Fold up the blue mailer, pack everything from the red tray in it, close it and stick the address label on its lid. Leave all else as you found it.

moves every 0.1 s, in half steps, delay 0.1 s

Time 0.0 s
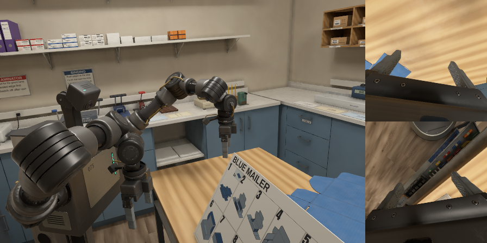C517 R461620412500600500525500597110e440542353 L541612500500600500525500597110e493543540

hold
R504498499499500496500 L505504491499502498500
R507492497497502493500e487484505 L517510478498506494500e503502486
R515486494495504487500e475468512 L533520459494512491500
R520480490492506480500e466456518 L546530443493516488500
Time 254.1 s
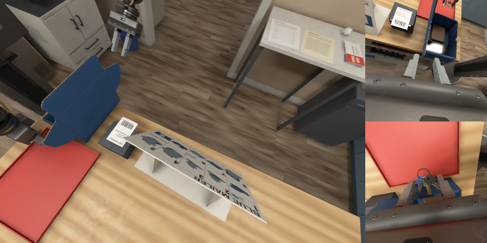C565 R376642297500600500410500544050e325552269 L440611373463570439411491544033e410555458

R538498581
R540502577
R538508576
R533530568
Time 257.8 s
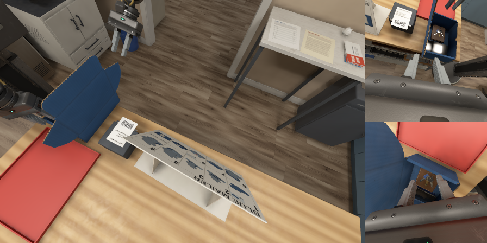C565 R383635310526597499405525481047e324545273 L440611373463570439411491544033e410555458

R490486476495462485497
R493484475494462484507
R494484474494462484500
R495484474495462485500e450502464
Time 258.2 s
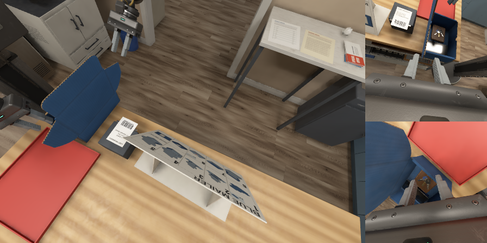C565 R381632305536593504417533456044e316546265 L440611373463570439411491544033e410555458

R497482475495462485500
R499482476495462485500
R499482476494462484497
R499480476494462484500
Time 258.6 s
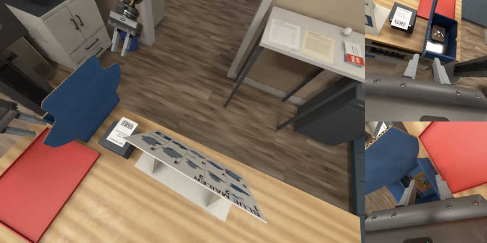C565 R381629301543590511435539435044e306547258 L440611373463570439411491544033e410555458

R497478475494462484496
R497478475495462485500
R497480475495462485500
R500480474495460485500
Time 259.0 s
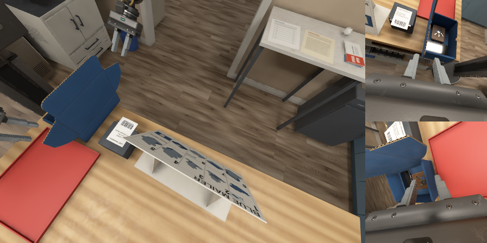C565 R380625296548586519458542420040e297550252 L440611373463570439411491544033e410555458

R502482475495460485500
R499482476495462485500
R499482476495462485496e468508489
R499482476494462484500
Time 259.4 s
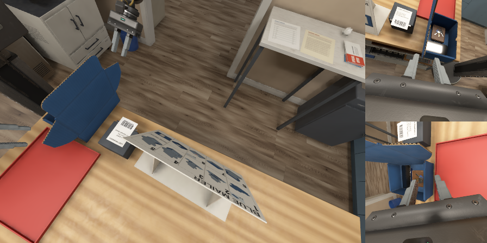C565 R380621291550581529484542411040e289553248 L440611373463570439411491544033e410555458

R503482477494462484500
R505484483495462485500
R510486487495462485500
R515488489495462485500
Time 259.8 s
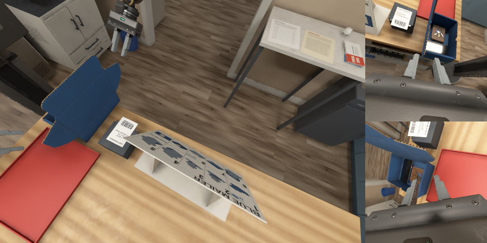C565 R381618287549578539512539409036e285554246 L440611373463570439411491544033e410556458

R519490491494462484500
R522490489494462484500
R524490490494460484500
R522492489495462485500
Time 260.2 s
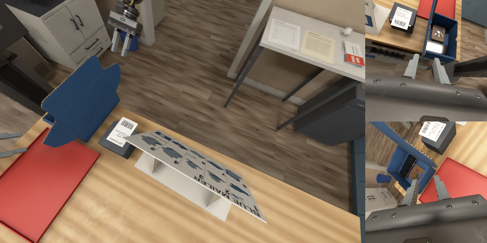C565 R385616285546574549539532414036e288555247 L440611373463570439411491544033e410556458

R521492491495462485500
R521490491495462485500e536486517
R519488491494462484503
R519488491494462484500
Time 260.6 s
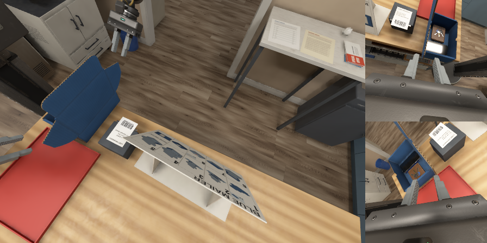C565 R389614283539572558563524426036e294554249 L440611373463571439411491544033e410556458

R519488491495462485500
R520490489495462485495
R521492487495462485500
R517494490495468487500
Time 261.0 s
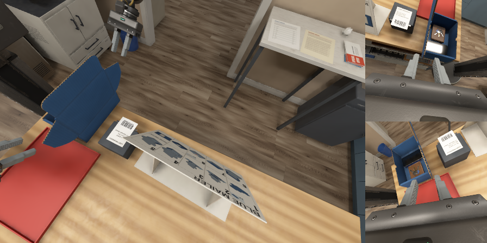C565 R393612281531570564582514445038e302552253 L440611373463571439411491544033e410555458

R511494494495478491500
R505496498497488497500
hold
hold
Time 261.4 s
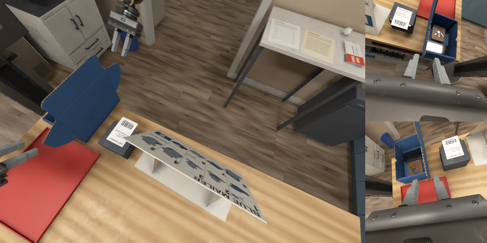C565 R395611280525571566590509457034e309551257 L440611373463570439411491544033e410555458

hold
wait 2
R500506504 L497504497
R502512512501500498503 L495510491500500500503
R506518518 L490518483
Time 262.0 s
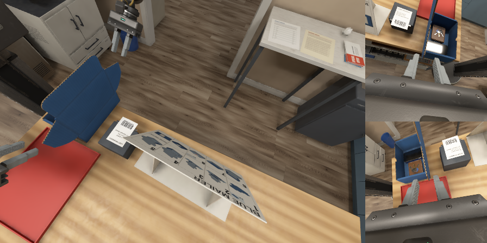C565 R395611280525571566590509456034e309551258 L440611373463570439411491544033e410556458

R510522524500500500496 L487524479500500500497
R511526526 L485526479
R511528526500500500495 L487526479500500500495
R508528527500502500505 L487524479
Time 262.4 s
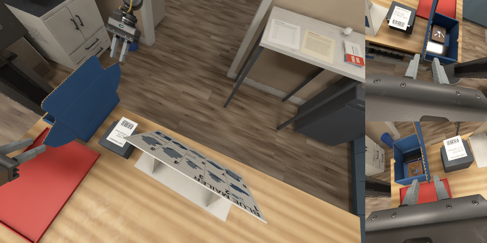C565 R396616284525570566590509457034e311554258 L438616369463571439411491544030e411558457

R508526527 L486524477
R509520521 L486522481
R506516516 L491518485
hold
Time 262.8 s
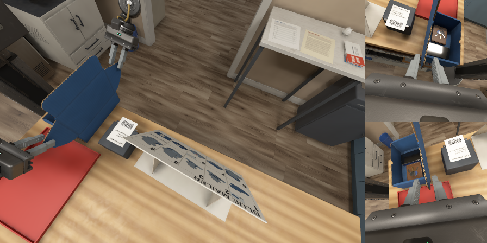C565 R398621289526570566589509456029e312556258 L435620365463571439411491544029e412561455

R502502505498500499503 L499504497
hold
hold
R498500499500500500496
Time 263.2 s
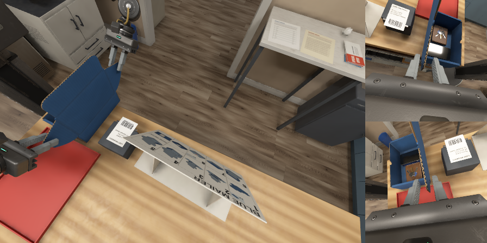C565 R399622290526571566589508456032e313557258 L435622364463571439411491544029e413562455

hold
hold
hold
R500500500500500500497 L500498500498500499497
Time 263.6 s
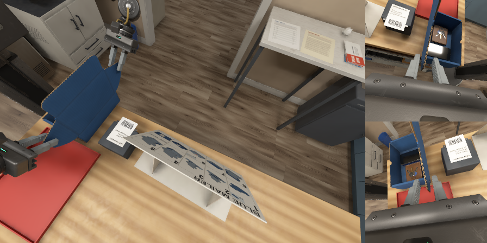C565 R399622290526571566589508456028e313557258 L435622364463571439411491544029e413562455

L500500500498500499509
R499500502500500500497 L500500500500500500500
L500500500500500500497
R500498500501500498497
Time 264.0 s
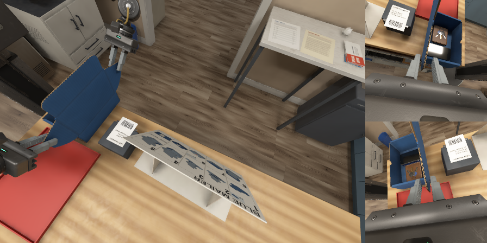C565 R399622290526571566589508456022e313557258 L435622364463570439411492544028e413563455

hold
R500500500500500500497 L497500501500500500497
hold
R500500500500500500497 L500500500500500500497
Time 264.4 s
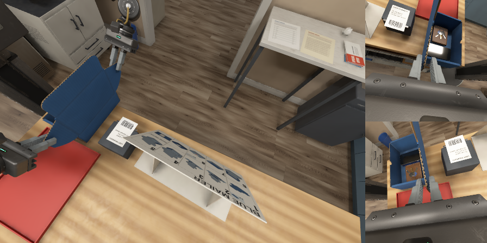C565 R399622290526570566589508456016e313557258 L435622364464570439411492544020e413562455

hold
R498500499500500500497 L500500500500500500497
hold
R500500500500500500497 L499500502500500500497
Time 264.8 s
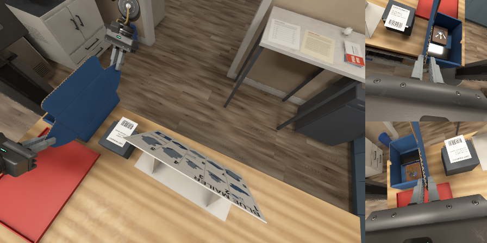C565 R399622290526570566589508456010e313557258 L435622364463570439411492544014e413563455

hold
R499498502500500500497 L500498500500500500497
hold
L498498499500500500497
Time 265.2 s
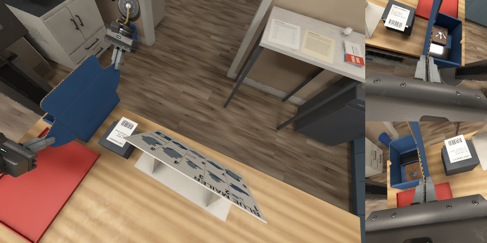C565 R399622290526570566589508456002e313557258 L435622364463570439411492544005e413563455

R500500500
hold
R500498500500500500509
L500500500
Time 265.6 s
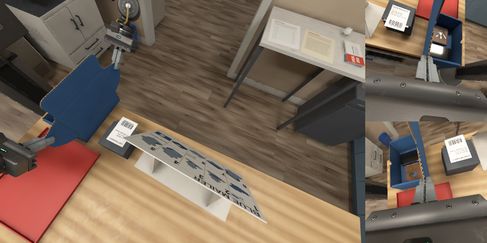C565 R399622290526570566589508456002e313557258 L435622364464570439410492544002e413562455

L500500500500500500509
hold
hold
hold
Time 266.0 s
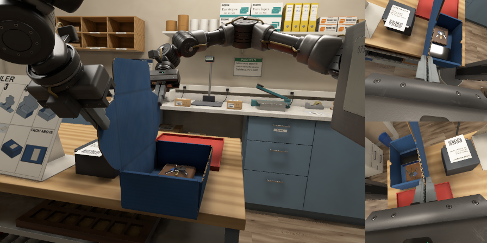C512 R482528445490570430403508522003e558463496 L465528364521570568597492479002e508468280

hold
R504500498500506500500 L504500501498494499500
R505500496500514500500 L507500500497486500500
R510498493503522500500 L512500501497478500500
R514498491503528500500 L513500502497472500500
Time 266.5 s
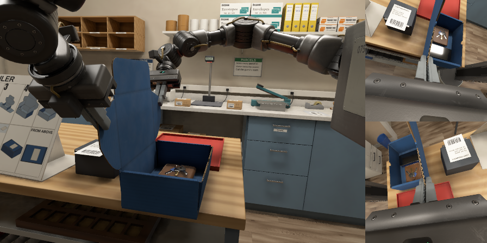C512 R482528445488571430404508526003e560463498 L465527363518571568598492483003e509469278

R515498489501532498500 L515500503497468500500
R515498489501534498500 L516500505497466500500
R513496489501534498500 L516500505497464500500e516500462
R512496491503534500500 L516498505498466499500
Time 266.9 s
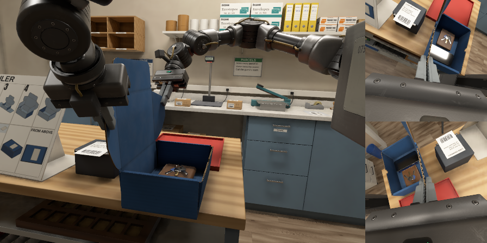C512 R485527444474572436411508545003e567462504 L468527363503572569600492504003e512470270

R510498490502534501500 L515498506500466500500
R509498487502534501500 L514498508499466502500
R511498485501534498500 L514498508497466500500
R509498484501534498500 L515498511497466500500
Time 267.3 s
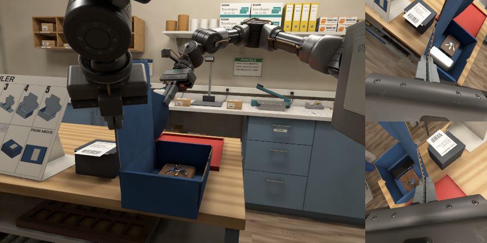C512 R487527442460573445424507565003e571461508 L470527364487573567596493527003e514470265

R507498483501534498500 L515498511497466500500
R507498483503532500500 L515498511497466500500
R509498484503532500500 L515498511497466500500
R511498485503532500500 L515500511497466500500
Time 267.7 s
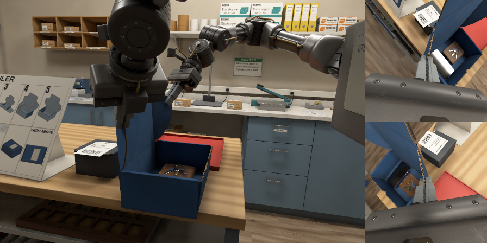C512 R489527440449574457441506581003e572459507 L473527365472574561587494549003e514468265

R509498484503534500500 L515500513497466500500e493472537
R506498482503534500500e476468465 L512500514497466500500
R503498482501534498500 L511500515497468500500
R500498483501532498500 L509500514497468500500
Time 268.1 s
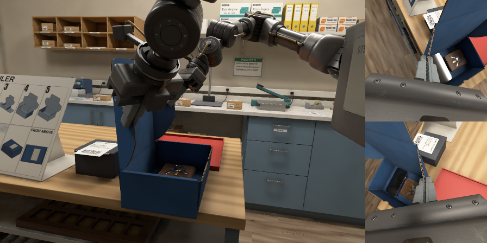C512 R491527437440575471461504592003e569455503 L475527367458575551574495568003e513463271

R501498481503534500500 L509500514497466500500
R504498481503534500500 L509500514497466500500
R504498481503534500500 L509502514497466500500
R501500481503532500500 L509502514497468500500
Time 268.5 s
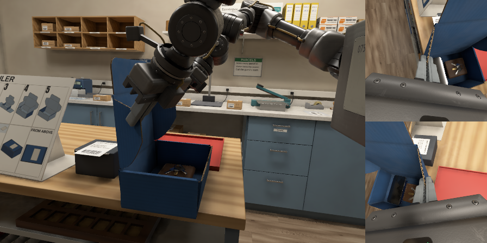C512 R491526434436576487484503599003e563448493 L477526369447576539556497583003e511457284

R500502483503532500500e463464418 L507500515497466500500
R497502483503534500500 L504500515497466500500
R496500482503534500500 L503500517497466500500e515458598
R494500481503534500500 L503502517497466500500e524450599
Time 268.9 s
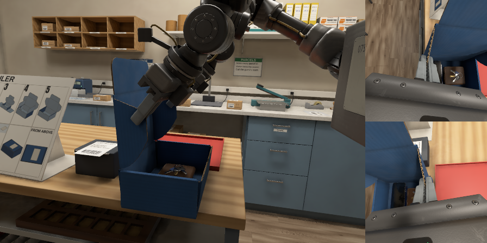C512 R491526432435576503506501600003e556441478 L478526372440576524536499593003e510451300

R496500482503534500500 L503502517497466500500e533450601
R496500482503532500500 L503502517497466500500e533458596
R498500486501526498500 L502502514497472500500e531470580
R498500489501520498500 L502502511497480500500
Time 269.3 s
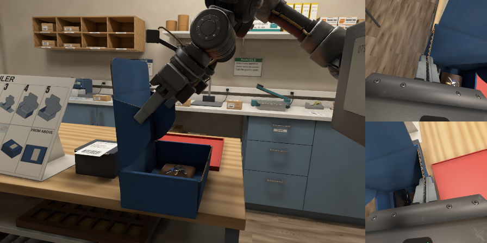C512 R491526429438576519529499596003e550438461 L479526375436576509514501599003e516441319

R498500493500512500500 Le514488532
L502502504500496500500
R500498497
hold
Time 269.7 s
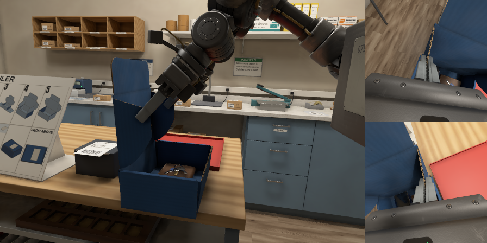C512 R491526427440576526538499592003e548437455 L479526376435576502504502600003e519439326

hold
R507502498 L507504500
R514504495 L514506498503500500500
R523508492496500502509 L524510495504500501500e509490504
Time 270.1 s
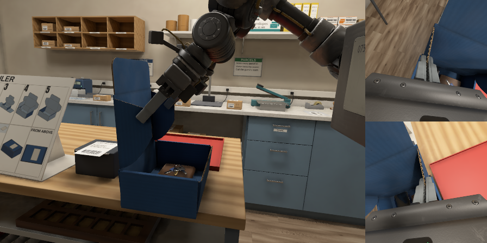C512 R491527427440576526538499592003e548437455 L480527376435576502504501600003e519438327

R530512490 L531514495504502501509e516482512
R534516490495498504500 L535518493504502501500
R534520490495498504500 L534520495506500499500
R533524489495498504500 L531522495506500499500
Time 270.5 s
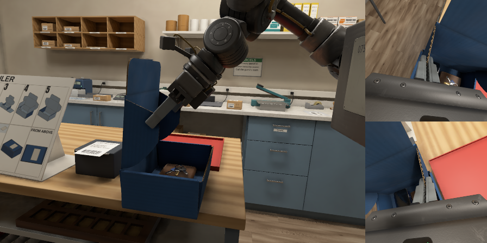C512 R497529426438575524538502592003e548437454 L485529375434575504505498600003e521436329

R530524490496498502500 L529524494506502499500
R529526491496498502500 L529526494506502502500
R526524492494498501500 L526524495504502501500
R516518495 L518518496
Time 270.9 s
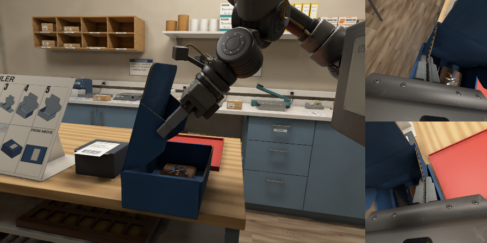C512 R502533425436574522537505593003e547439452 L491534373433574508505495600003e521438330

R507508498497498500500
R501504498 L502504501503500500500
hold
hold
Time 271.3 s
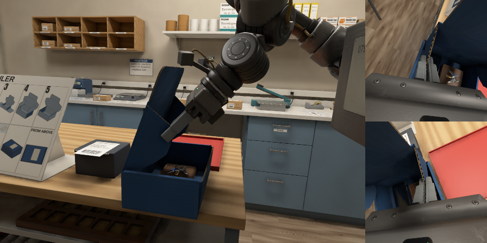C512 R504535424436574520537507593003e546440451 L493535373433574508506494600003e521439332

hold
R502506497500500500500 L503504500500500500500
R505510496500500503500e496500482 L506508499500500503500
R509516494499500504500 L508514499502500504500
R512520494501498506500e494500461 L511518498504500505500e506508532
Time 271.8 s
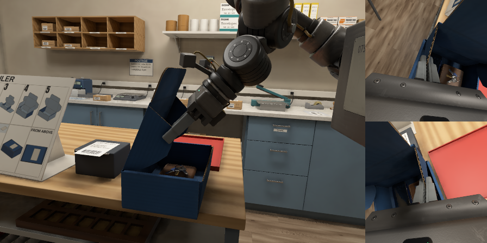C512 R505536424435573521537507593003e546440450 L494536373432573509506493600003e521439333

R514524495500498507500e492502450 L514522498504502505500
R514524495500498507500 L514520498502502507500e517504545
R514524495500498507500e488512452 L513522499502502507500e521504553
R514524495500496507500 L513522499502502507500
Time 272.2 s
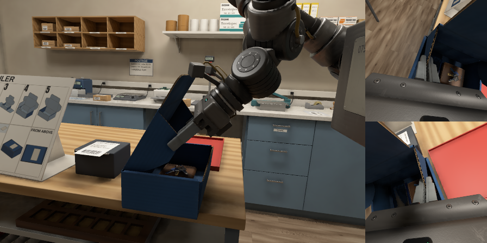C512 R507540423431570520536509593003e544440441 L496540373429570511507491599003e522441340

R512526497502496507500 L510524497502504507500e515516548
R511526498504494505500 L508524496500506507500
R510524500505492506500 L506524492497508508500
R509524502506490505500 L505522494495510506500
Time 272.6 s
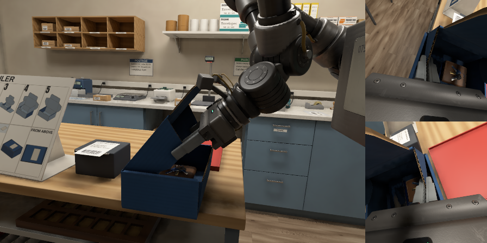C512 R510544423427566519533509594003e542444432 L498544372426566514510491599003e526443350

R509524502508490503500 L505524494494510508500
R506522502508490503500 L505522494494508508500
R506520502508492503500e494526451 L505518496495506506500
R503514502505494504500 L504514498496504505500
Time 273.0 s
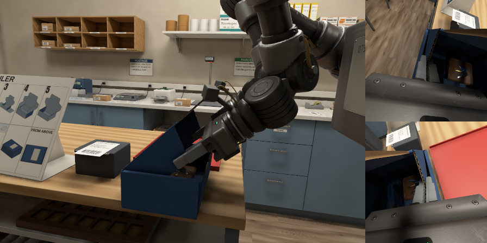C512 R511548424424563517527506596003e539450424 L499548371423562516516495599003e527449358

R501508498503496502500e502508470
hold
L500500500498502499500
R500500500
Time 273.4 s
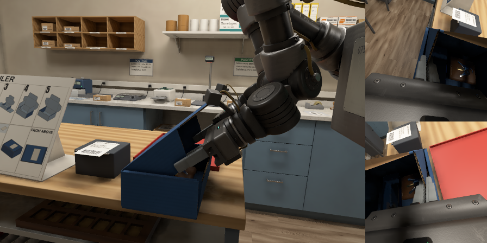C512 R512550424423561517525504597003e539453418 L500550370422561516518496598003e529452362

hold
hold
R500500500500500500523 L502500501500500500523
hold
hold
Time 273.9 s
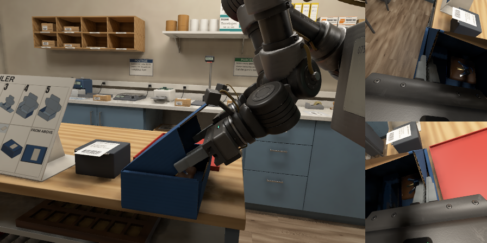C512 R512550424423561517525504597003e539453418 L500550370423561517518496598003e528452361

L500500500
hold
hold
hold
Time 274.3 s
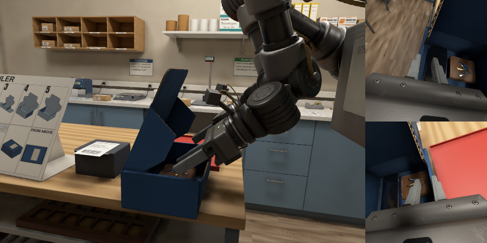C512 R512550424423561517525504597026e539453418 L500550370423561517518496598026e528452361

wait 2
B499500500
B491500500
B478500500
B469500500
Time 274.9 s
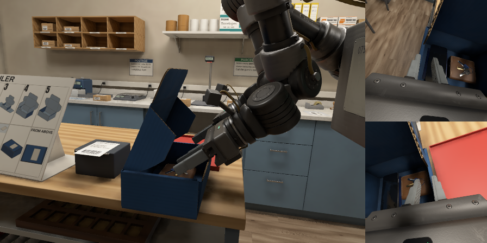C512 R512550424423561517525504597026e541453418 L500550370423562517518496598026e529452361

B471500501
R507496498 B483500501
hold
hold
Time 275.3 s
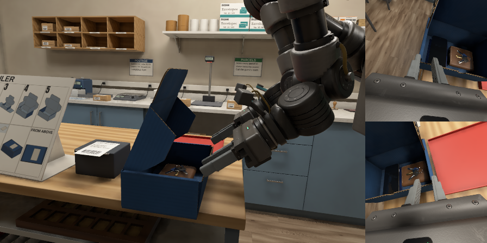C512 R525548421422560517524504597026e551453415 L514548367422561517518496598026e540452358

hold
hold
hold
hold
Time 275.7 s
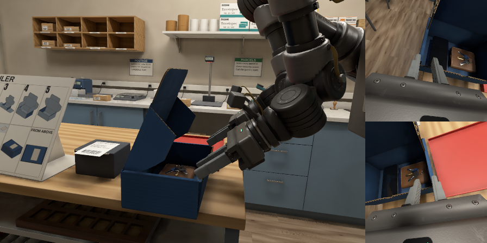C512 R522550421423561517525504597026e551453415 L511550368423562517518496598026e540452358

hold
hold
R500492500499500494504 L496502492502502494500
R507478498498500489500 L499496482507506488505
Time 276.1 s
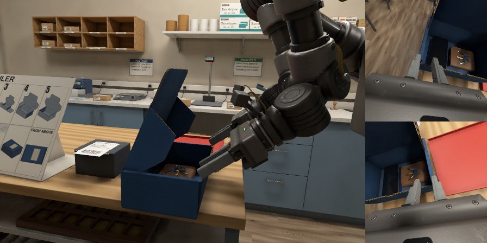C512 R523550421423561517525504597026e551453415 L511550367423561517518496598026e540452358

R508464496496500482500 L497494470513510479500
R507458490495498476503 L494494464516514475500e414482279
R504452488496498475500 L487496463518516471500e423504233
R503448485496498475504 L482496470518516471500
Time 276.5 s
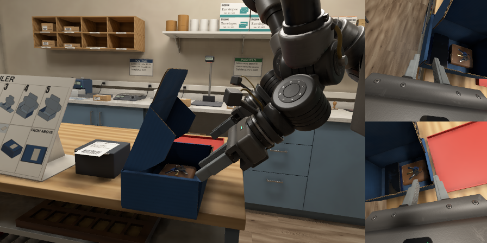C512 R524544421430569516525503597033e555443432 L511549363432569525522488597031e528449333

R499440482495498476500 L477498478518516471500
R495436476494498478503 L473502483520518470500
R492432474495498479500 L465504487521518471500
R492434474495498479504 L459502488521518471505
